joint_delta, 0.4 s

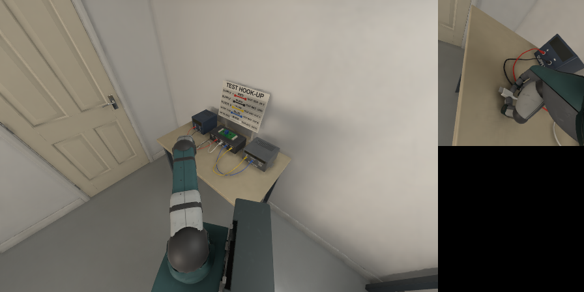R joints 67 77 55 11 3, 360 -678 -4, 3 1 -100, 34 -94 0, 5, tips 18 32 106, 18 61 108, 6 45 65. Torso joints 742. Base. Head -78 43. Camera -43 91 850, 15 -72 -68, -98 -20 0

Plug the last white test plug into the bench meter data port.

R499478574422714495t500503499i501496498m500499500 B500500500
